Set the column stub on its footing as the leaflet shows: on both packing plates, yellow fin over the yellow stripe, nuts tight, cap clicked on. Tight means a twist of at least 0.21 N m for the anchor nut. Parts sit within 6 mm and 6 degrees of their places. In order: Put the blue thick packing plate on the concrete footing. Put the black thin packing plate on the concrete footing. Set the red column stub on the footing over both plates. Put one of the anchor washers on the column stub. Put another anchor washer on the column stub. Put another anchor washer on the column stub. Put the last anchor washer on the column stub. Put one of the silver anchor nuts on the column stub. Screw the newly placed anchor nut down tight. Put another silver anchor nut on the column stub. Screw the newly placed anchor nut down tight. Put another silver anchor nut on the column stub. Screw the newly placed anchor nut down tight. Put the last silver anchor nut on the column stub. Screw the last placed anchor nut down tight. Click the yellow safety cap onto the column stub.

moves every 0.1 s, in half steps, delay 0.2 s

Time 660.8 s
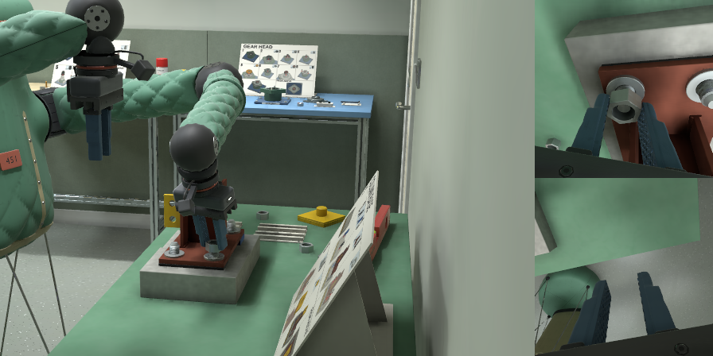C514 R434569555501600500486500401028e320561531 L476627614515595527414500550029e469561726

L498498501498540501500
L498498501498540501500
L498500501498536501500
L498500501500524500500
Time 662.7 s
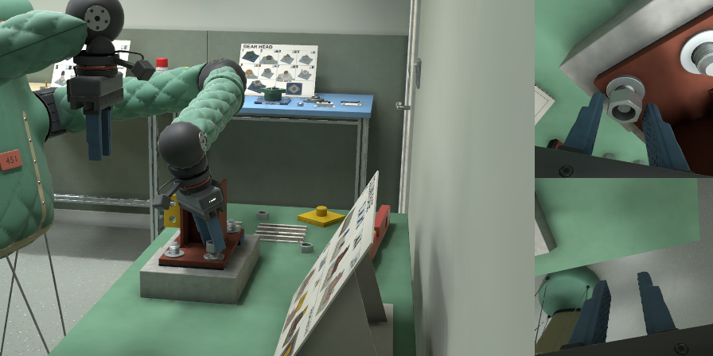C514 R434569555501600500486500401028e320561531 L476627614525595518444500583043e470560731

L497498504498490501500
L496500502498472501500
L496500502500462500500
L497498499500460500500
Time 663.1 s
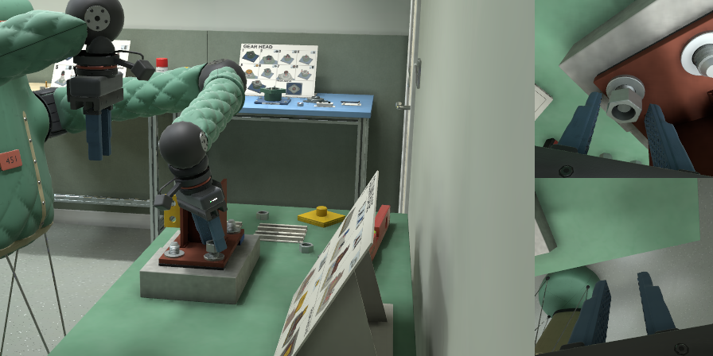C514 R434569555501600500486500401028e320561531 L476627614524595518439500580043e471560731

L498496501500460500500
L499496503500460500500
L498496505500460500500
L497496504500460500500
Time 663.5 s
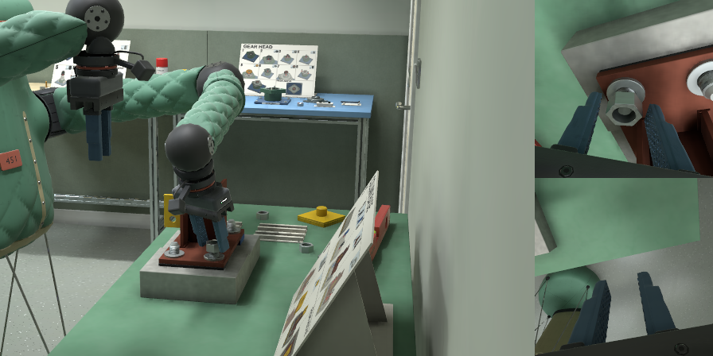C514 R434569555501600500486500401028e320561531 L476627613517595525419500558043e469561727

L497496504499460498500
L499496503499462498500
L499496503500462500500
L496496502500460500500e491508478
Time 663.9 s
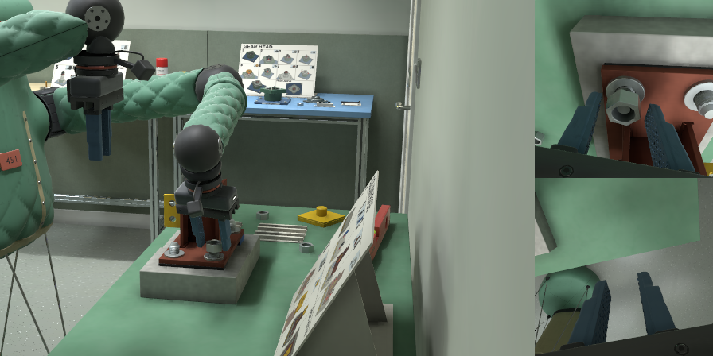C514 R434569555501600500486500401028e320561531 L476627614510595529405500531043e469563725

L497496504500460500500e486486478
L499496503500460500500e486488478
L499496503498460501500
L497498504498462501500
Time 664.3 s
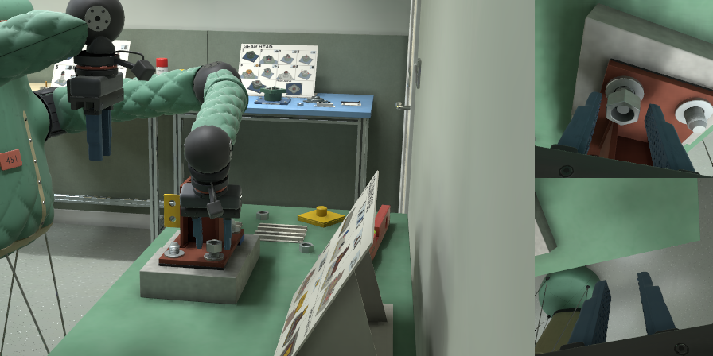C514 R434569555501600500486500401028e320560531 L476627614501595531400500502043e468561724

L500496504500462500500
L499498503500460500500
L497498504500460500500
L497496504500460500500
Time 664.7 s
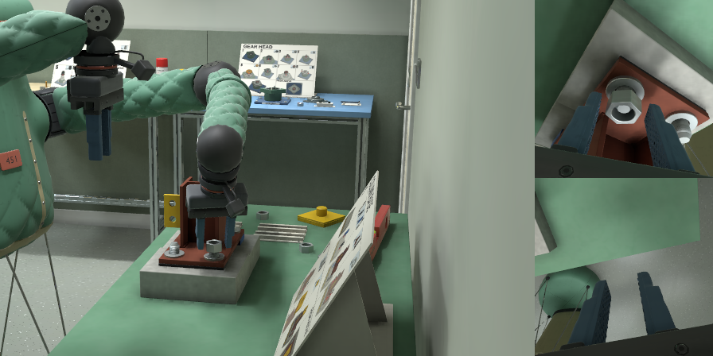C514 R434569555501600500486500401028e320561531 L476627614491595529404500473043e468561724

L497496504500460500500
L497498504500462500500
L499498503500460500500
L499496503500460500500e499508494
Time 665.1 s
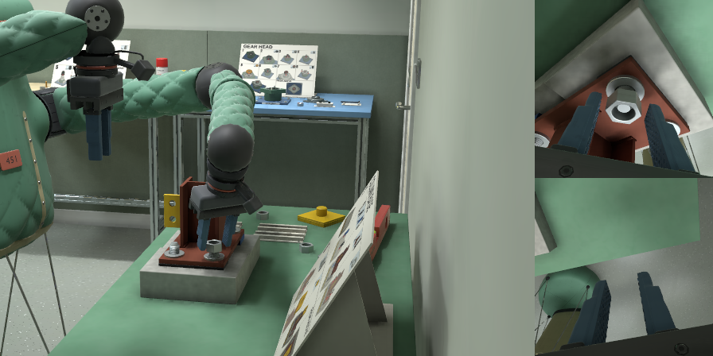C514 R434569555501600500486500401028e320561531 L476627614483595526416500446043e469562726

L499496503498460501500
L498496501498460501500
L499498503500460500500
L496496502500462500500
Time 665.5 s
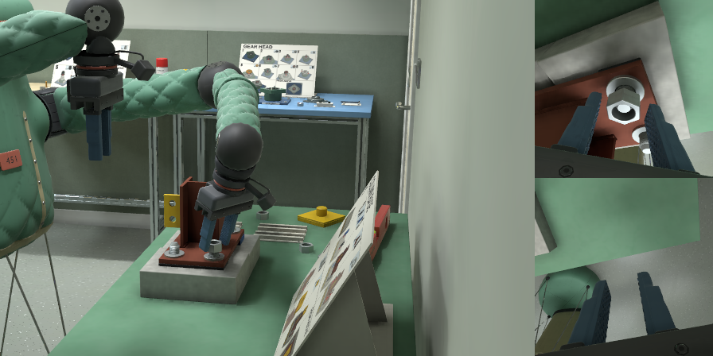C514 R434569555501600500486500401028e320561531 L476627614476595519436499423043e470561729

L496496502500472500500
L497496504500486500500
hold
hold
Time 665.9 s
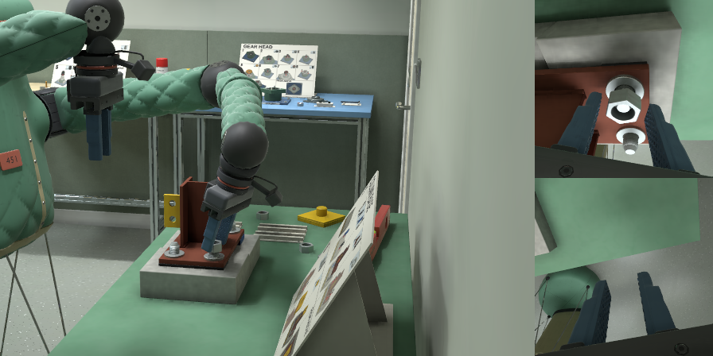C514 R434569555501600500486500401028e319561531 L475627614472595513456500410043e471561732

L499498503500502500496
hold
L499496503500502500496
L499496503500502500496
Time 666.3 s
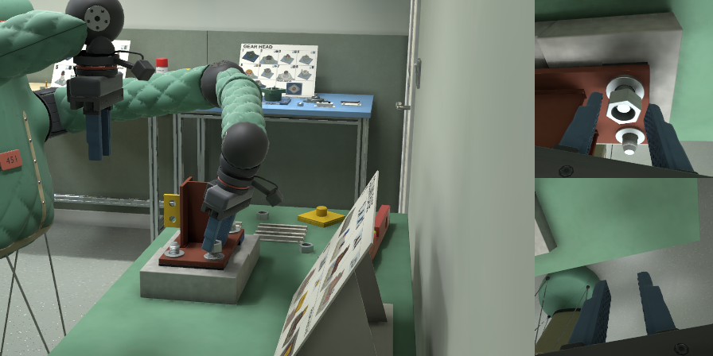C514 R434569555501600500486500401028e319561531 L476627614472595513456500410039e471561732

L499496503500502500496
L499496503500500500496
L499496503497500499496
L497496504497500499496
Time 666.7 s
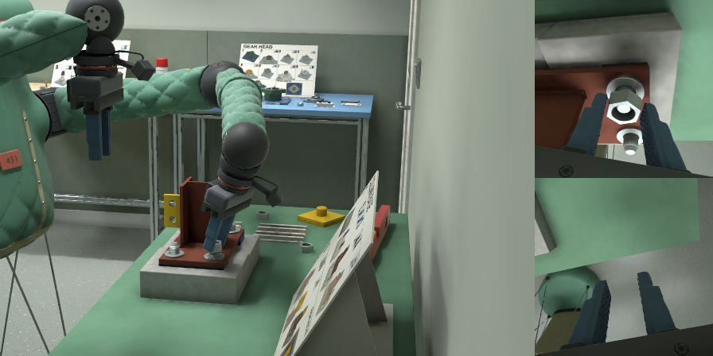C514 R434569555501600500486500401028e320561531 L476627614472595514455500411031e471561732

L497496504500500500496
hold
L497496504500500500496
hold
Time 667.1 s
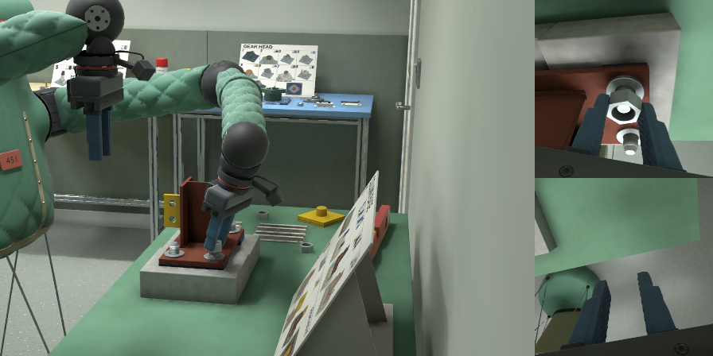C514 R434569555501600500486500401028e319561531 L476627614473595513455499411030e471561732

R497496504
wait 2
L497498504500516500500
L497498504500534500500
L497498504500540500500
L497498504500540500500
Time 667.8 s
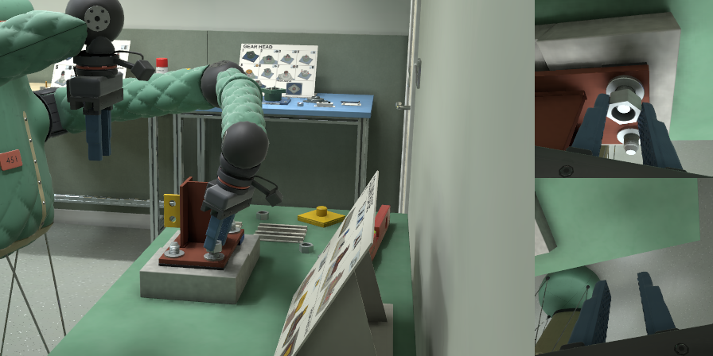C514 R434569555501600500486500401028e319561531 L476627614473595514452499413029e471561732

L497498504500540500500
L499498503500542500500
L499498503500542500500
L499498503500540500500
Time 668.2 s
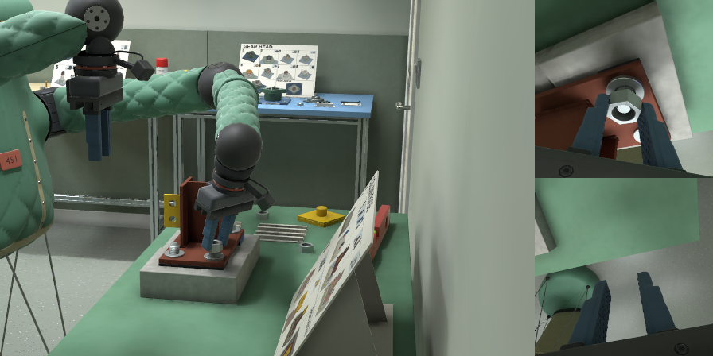C514 R434569555501600500486500401028e319561531 L476627614479595522428500431029e470562728

L500498504500538500500
L500498504500540500500
L500500504500540500500
L499500503500540500500
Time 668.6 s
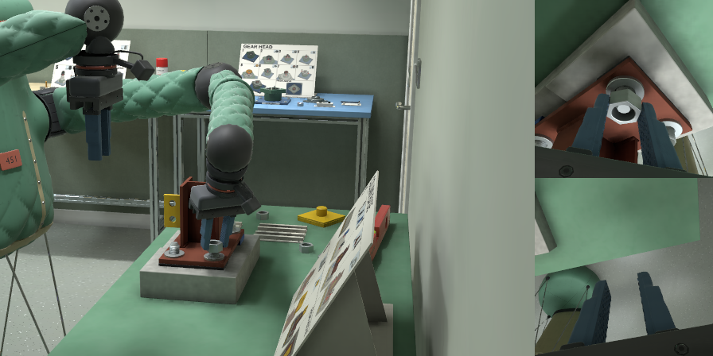C514 R434569555501600500486500401028e320561531 L476627614486595527411499455029e469562725

L499500503500540500500
L499500503500540500500
L499500503500540500500
L499500503500538500500e492500484
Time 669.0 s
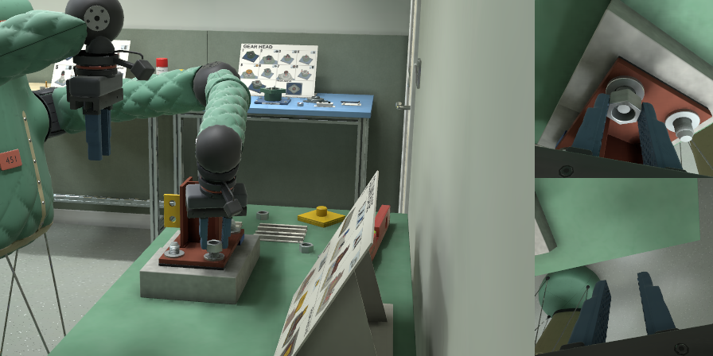C514 R434569555501600500486500401028e320561531 L476627614495595530401499484029e468561724

L500500504499538498500
L502500504499540498500
L502500504500542500500
L502500504500540500500
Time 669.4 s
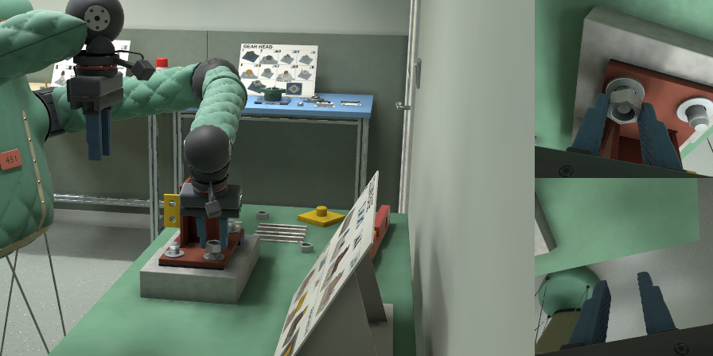C514 R434569555501600500486500401028e320561531 L476627614505595530401500517029e467558724

L501500502500538500500
L499500503500540500500
L499500503500540500500
L500500504500540500500
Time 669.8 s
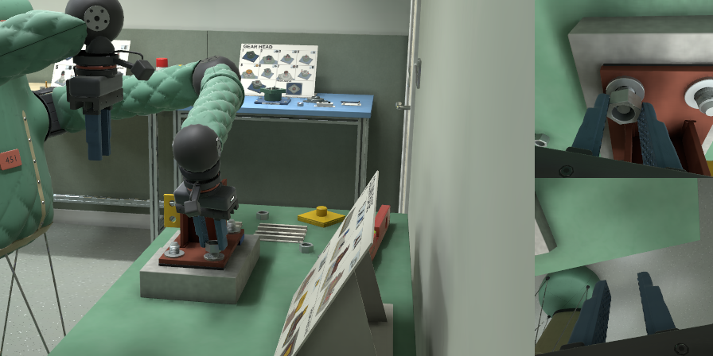C514 R434569555501600500486500401028e320560531 L476627614514595527411500545029e468557726

L500500504500540500500
L500500504500540500500
L500500504500540500500
L500500504500536500500
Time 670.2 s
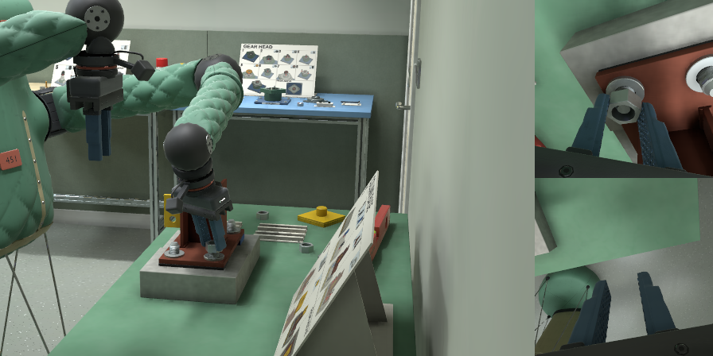C514 R434569555501600500486500401028e320561531 L476627613520595523426500567029e469557728

L499500503500522500500
L499500503500508500500
hold
hold
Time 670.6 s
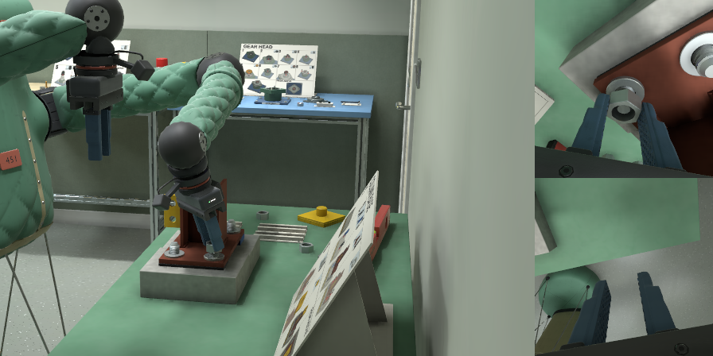C514 R434569555501600500486500401028e320561531 L476627613525595517444500583029e470556730

L499496503
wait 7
L497496504500500500515
L497496504500500500513
hold
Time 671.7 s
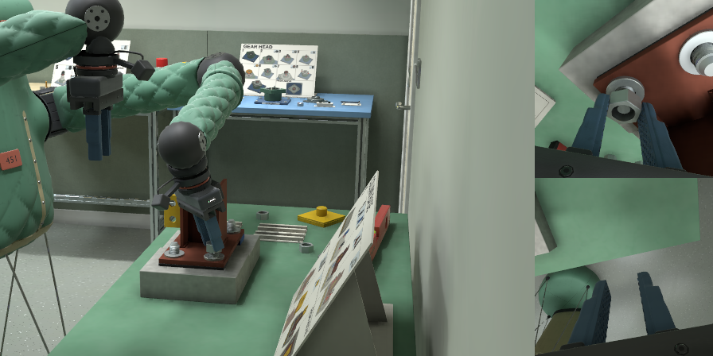C514 R434569555501600500486500401028e320561531 L476627613525595517445500584029e470556731

hold
L499498503500496500500
L499498503500482500500
L499500503500466500500
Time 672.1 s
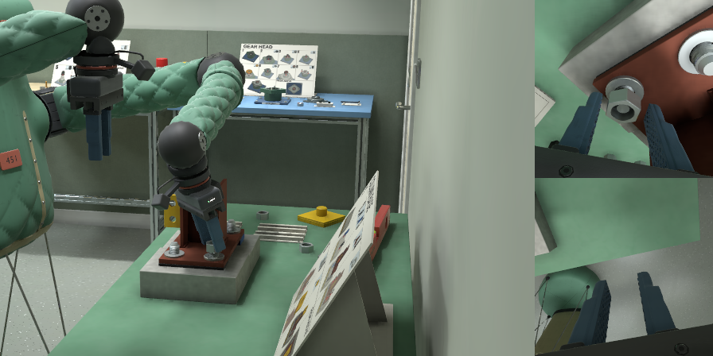C514 R434569555501600500486500401028e320561531 L476627614525595517445500584042e470556731

L498498501500460500500
L498498501500460500500
L497498504500460500500
L498498505499460498500
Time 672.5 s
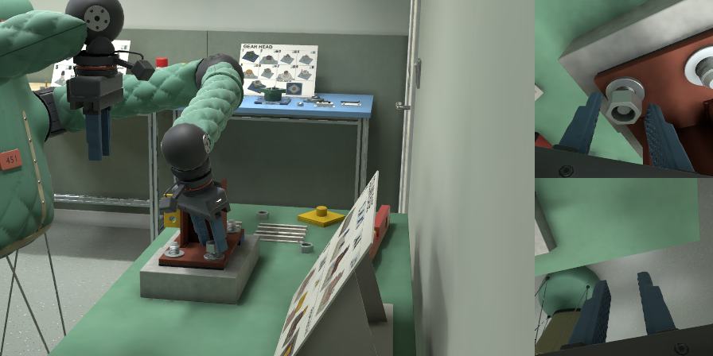C514 R434569555501600500486500401028e319561531 L476627613521595522429500570042e469557728

L500496504499462498500
L499496503500462500500
L496496502500460500500
L498496501500460500500
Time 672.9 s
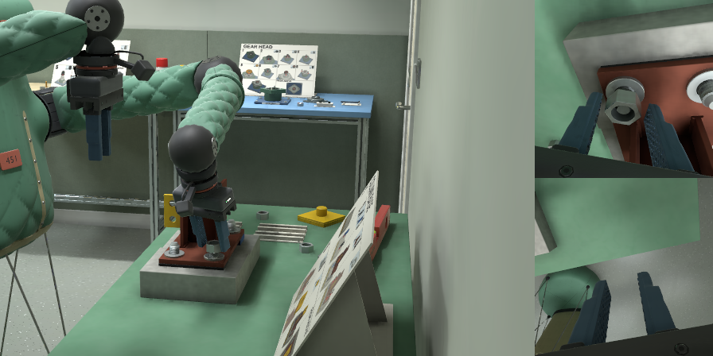C514 R434569555501600500486500401028e320561531 L476627614515595527411500547042e468558726

L499496503498460501500
L499496503498460501500
L498496505500460500500
L497496504500460500500
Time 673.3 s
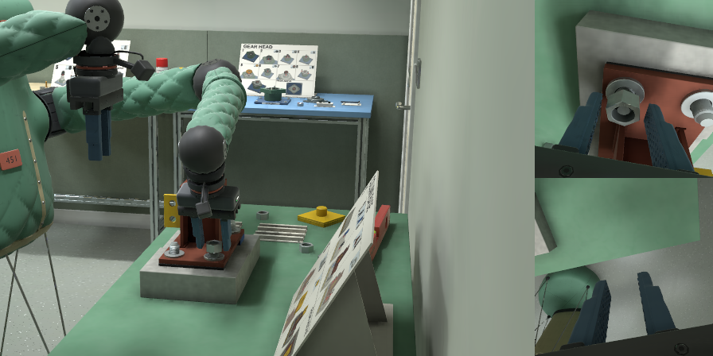C514 R434569555501600500486500401028e320561531 L476627614505595530402500518042e468560724

L499496503500462500500
L499496503500462500500
L499498503500460500500
L499498503500460500500
